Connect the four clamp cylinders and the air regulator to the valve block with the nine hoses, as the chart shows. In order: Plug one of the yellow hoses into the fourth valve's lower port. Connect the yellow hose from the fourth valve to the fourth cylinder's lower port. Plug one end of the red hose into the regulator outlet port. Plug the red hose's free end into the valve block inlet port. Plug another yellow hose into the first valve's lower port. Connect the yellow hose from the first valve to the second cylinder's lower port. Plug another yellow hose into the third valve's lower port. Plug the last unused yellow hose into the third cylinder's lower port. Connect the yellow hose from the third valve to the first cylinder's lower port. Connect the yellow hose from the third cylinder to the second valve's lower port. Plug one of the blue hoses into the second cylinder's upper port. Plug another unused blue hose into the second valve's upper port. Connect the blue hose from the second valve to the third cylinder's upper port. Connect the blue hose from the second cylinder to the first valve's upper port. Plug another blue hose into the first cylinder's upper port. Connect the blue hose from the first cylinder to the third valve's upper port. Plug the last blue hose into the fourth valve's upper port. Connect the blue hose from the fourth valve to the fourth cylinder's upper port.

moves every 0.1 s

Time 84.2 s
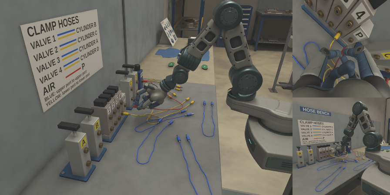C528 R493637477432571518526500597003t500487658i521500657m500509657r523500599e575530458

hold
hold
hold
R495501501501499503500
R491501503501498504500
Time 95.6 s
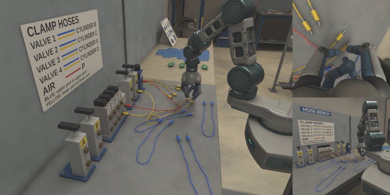C528 R562643514506600506571500430017t500482658i535500657m500518657r523500599e590527471

hold
hold
R500505500
R501511499501499500500
R501516499e489504504
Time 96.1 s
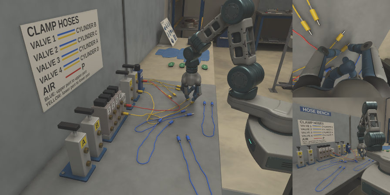C528 R562645514506600506572500430017t500482658i540500658m500518657r523500599e589528471

R500517499500499500500e486505504
R500513500e489505504
R500509500e493503503
R500505500
R500503500
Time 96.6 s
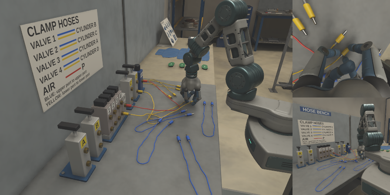C528 R562651513506600506572500431017t500482658i541500658m500518657r523500599e584530474

R500502500i501500500
hold
Ri502500500
hold
hold
Rt500507500m500494500
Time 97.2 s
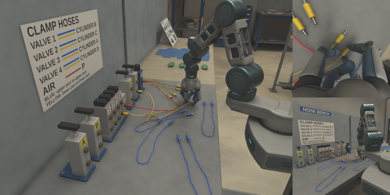C528 R562652513506600507572500431017t500482658i542500657m500518657r523500599e584530474

Ri499500501
Rt500505500i498500501m500494500
Ri497500502m500493499
Rt500502499i496500501m500492498
Ri495500500m500491497
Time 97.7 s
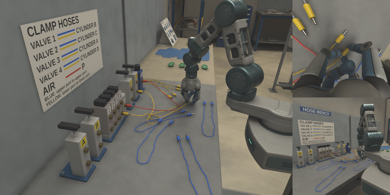C528 R562651513506600507572500431005t500487658i542500659m500511658r523500599e584530473

Rt500504498i495500499m500489495
Rt500505497i495500498m500487493
Rt500506496i497500498
Rt500508496i499500498
hold
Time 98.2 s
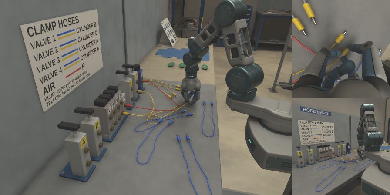C528 R563652513506600507572500431003t500487658i541500657m500509658r523500599e584530473

hold
Rt500502499i500500501m500497497
Rt500503499i500500502m500496496
R500499500t500505499i498500502m500495496
R500498500t500506499i498500502m500491495
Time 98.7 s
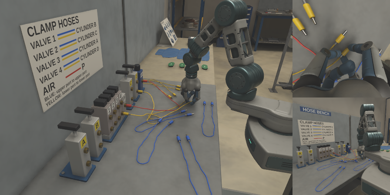C528 R562652513506600507572500431004t500487658i541500658m500511657r523500599e584530473

R500496500t500507498m500488495
R500487500t500507496i499500500m500489495
R500474500t500507495i500500498
R500469500
R500474500
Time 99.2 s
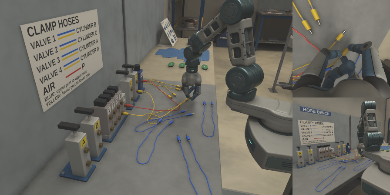C528 R562642513506600507572500431003t500488658i541500658m500510657r523500599e589527468

R500484500
hold
hold
R500500500
hold
Rt500501500i493500501m500496498
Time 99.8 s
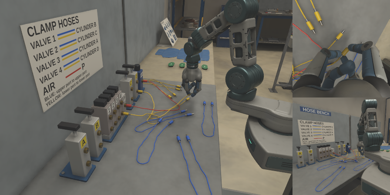C528 R562638513506600506572500431003t500488657i541500657m500510657r523500599e591526465

Ri494500502m500494497
Ri494500502m500491496
Rt500503498i494500501m500489494
Rt500505497i494500501m500487493
Rt500508496i492500500m500487493
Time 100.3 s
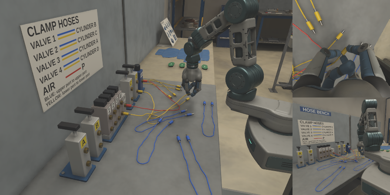C528 R562638513506600506572500431003t500486658i533500660m500508657r523500599e591526465

Rt500510495i492500499
hold
hold
hold
R494493493500494502500
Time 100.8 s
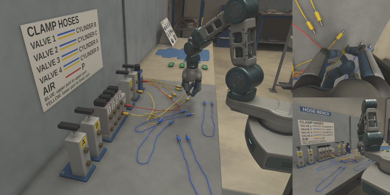C528 R562638513506600506572500431003t500486658i527500659m500508657r523500599e591526465

R486486484501487504500
R475484470502478507500
R465486459503470509500
R461489453504466510500
R460490452506465510500
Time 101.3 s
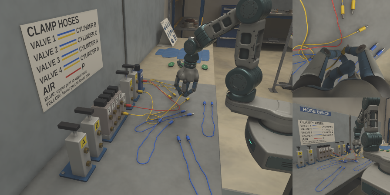C528 R548631497490599510594513467002t500486658i527500659m500508657r523500599e597524451

R460491452507465510500
R461492453508466510500e514501482
R469495463508474508500
R478497474506482506500
R482499480505485504500e499500489
